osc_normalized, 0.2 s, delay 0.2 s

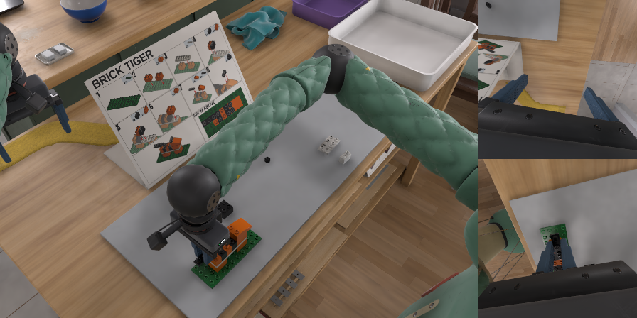R 506 216 77, 0 0 -100, 99 16 0, 15. L 820 367 265, 0 0 -100, 0 100 0, 110. Camera 126 427 829, 52 -42 -74, -64 -76 -2

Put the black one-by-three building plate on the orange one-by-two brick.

[-0.004, 0.003, 0.003, 0.002, -0.006, -0.001, 0.88, 0.000, 0.001, 0.000, 0.000, 0.000, 0.000, -1.00]
